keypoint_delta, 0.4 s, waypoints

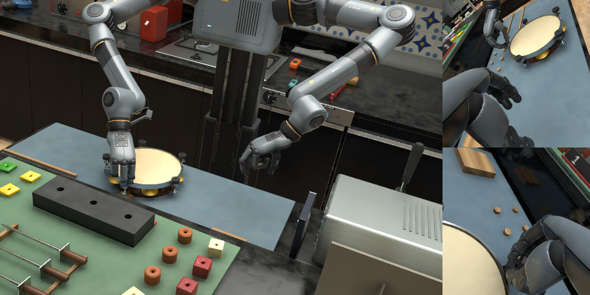R -168 741 1101, 0 100 2, 28 1 -96, 8, tips 15 35 122, 25 59 123, 6 60 123, -13 41 61. L 202 674 1127, 0 100 0, 99 0 15, 55, tips 16 -11 123, 27 -83 125, 6 -83 125, -13 -40 66. Base. Camera 815, 7 48 88, 99 -14 0

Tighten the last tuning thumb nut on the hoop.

R500500498512500490493500505t504526490i499487496m500489495r500501496 L500500499504501501495501499t500500500i500500500m500500500r500500500 B500500500
